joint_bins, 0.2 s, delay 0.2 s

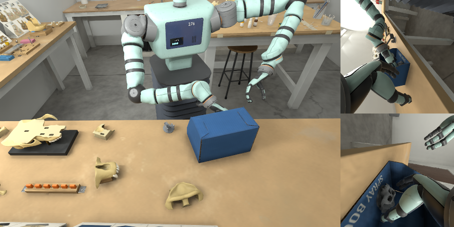R joints 42 18 -57 100 17 -68 9, 502 46 43, 74 -19 -65, 28 96 5, 74, tips 12 -4 104, 18 83 105, 3 83 105. L joints 89 89 -117 127 131 5 -104, 427 234 102, 64 -4 -77, 1 100 -5, 57, tips 13 -4 105, 18 -74 106, 3 -74 105. Torso joints 307. Base. Camera 993 -299 655, -72 16 -67, 26 96 -4

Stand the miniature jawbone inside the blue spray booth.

110 122 124 160 125 95 133 237 128 128 128 128 128 128 128 128 128 128 128 128 128 128 128 128 182 128 128 128 128 128 128 128 128 128 128 128 128 128
